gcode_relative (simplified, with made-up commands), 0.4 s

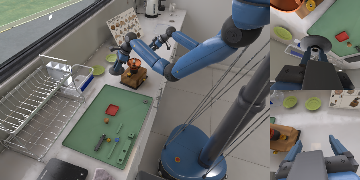R 621 -206 1002, 61 24 -75, 36 -93 0, 94. L 658 177 1054, 32 32 -89, -70 71 0, 29. Base. Camera 91 845 1737, 37 -59 -71, -84 -54 1

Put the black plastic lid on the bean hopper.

T2 G91 G1 X-18.8 Y-67.0 Z39.4 A-0.4 B-0.1 C0.5 S0.6
